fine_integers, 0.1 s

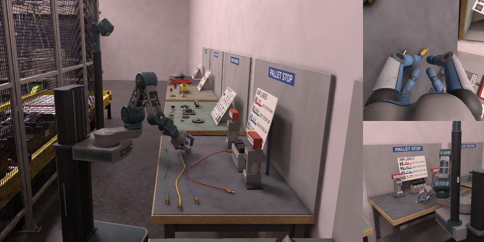R 513 170 44, 33 68 -65, 84 11 54, 28, tips 0 -24 157, 23 0 157, 0 23 157, -23 0 158. Base. Camera 891 -1670 670, -21 95 -24, 97 22 1
51334,17036,4443,-15870,-22314,-12366,2779,0,-2370,15737,2321,0,15736,0,2309,15713,-2323,0,15779,0,0,0

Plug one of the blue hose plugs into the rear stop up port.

51251,15793,4813,-15832,-22307,-12371,2822,0,-2389,15734,2352,0,15733,0,2338,15711,-2339,0,15769,-3,0,-4
